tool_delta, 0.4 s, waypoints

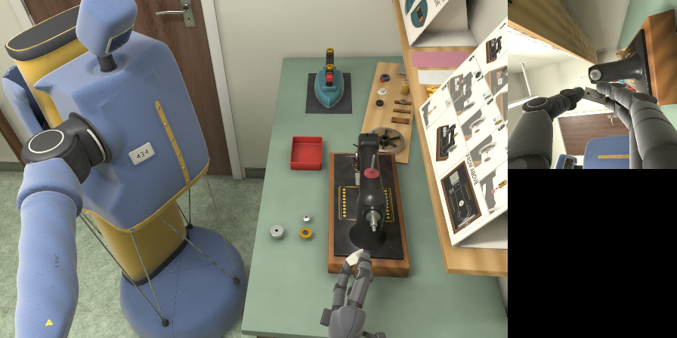R 152 841 539, 35 -16 92, -22 94 24, 25, tips 0 -25 176, 15 16 175, -15 30 178. Base. Camera 1801, -7 70 71, 100 9 0

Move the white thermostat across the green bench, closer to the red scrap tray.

R418518526509491568483t500514495i500497499m500478493 B500500500
